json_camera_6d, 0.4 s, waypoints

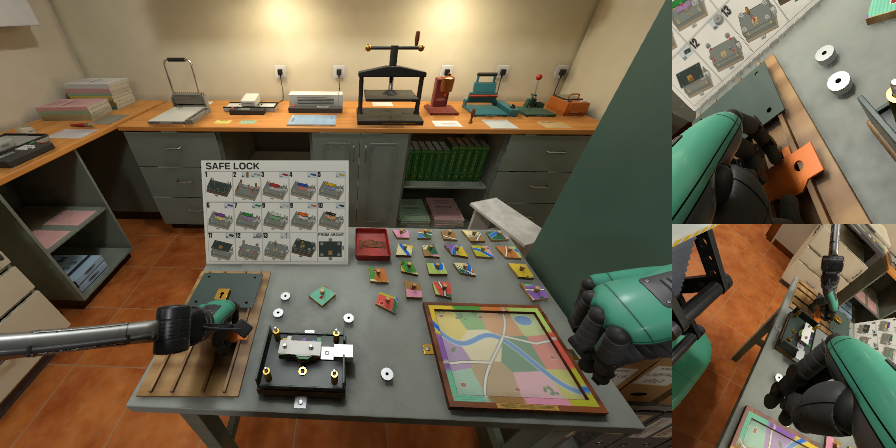R 290 158 312, 1 80 60, -100 -4 7, 0, tips 15 59 118, 24 48 125, 5 40 120, -10 42 60, -21 41 54. L -238 256 644, 1 80 61, -2 61 -80, 18, tips 17 -23 106, 17 -69 108, 6 -44 68, -10 -40 60, -21 -40 55. Base. Head 6 34. Camera 1397, -1 -80 -60
{"right": {"position": [0.290, 0.158, 0.312], "rotation": [-0.085, 0.598, -0.797, -0.996, -0.044, 0.073], "gripper": 0.000, "thumb": [0.015, 0.059, 0.118], "index": [0.024, 0.048, 0.125], "middle": [0.005, 0.040, 0.120], "ring": [-0.010, 0.042, 0.060], "little": [-0.021, 0.041, 0.054]}, "left": {"position": [-0.238, 0.256, 0.644], "rotation": [1.000, 0.006, -0.018, -0.018, 0.606, -0.795], "gripper": 0.018, "thumb": [0.017, -0.023, 0.106], "index": [0.017, -0.069, 0.108], "middle": [0.006, -0.044, 0.068], "ring": [-0.010, -0.040, 0.060], "little": [-0.021, -0.040, 0.055]}, "base": [0.000, 0.000, 0.000], "head": [0.110, 0.591]}

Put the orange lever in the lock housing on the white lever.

{"right": {"position": [0.290, 0.158, 0.312], "rotation": [-0.085, 0.598, -0.797, -0.996, -0.044, 0.073], "gripper": 0.000, "thumb": [0.016, 0.055, 0.120], "index": [0.022, 0.043, 0.123], "middle": [0.006, 0.045, 0.123], "ring": [-0.010, 0.042, 0.060], "little": [-0.021, 0.041, 0.053]}, "left": {"position": [-0.239, 0.255, 0.643], "rotation": [1.000, 0.006, -0.017, -0.017, 0.605, -0.796], "gripper": 0.003, "thumb": [0.017, -0.026, 0.105], "index": [0.017, -0.065, 0.106], "middle": [0.006, -0.044, 0.068], "ring": [-0.010, -0.041, 0.059], "little": [-0.021, -0.041, 0.054]}, "base": [0.000, 0.000, 0.000], "head": [0.110, 0.591]}
